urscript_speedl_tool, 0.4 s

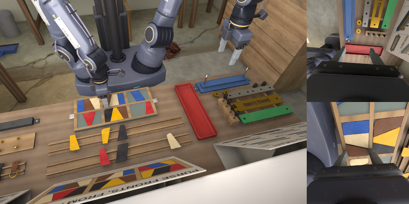R -200 657 554, 0 100 -1, 25 -1 -97, 68. L 292 442 603, 0 100 0, 26 0 -97, 75. Camera 674, 2 77 64, 100 -2 0

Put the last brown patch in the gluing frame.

speedl(in_tool([0.000, 0.000, 0.001, 0.00, 0.00, 0.00]), a=5) # right
rq_move(64) # right
speedl(in_tool([0.000, 0.000, 0.000, 0.00, 0.00, 0.00]), a=5) # left
rq_move(82) # left
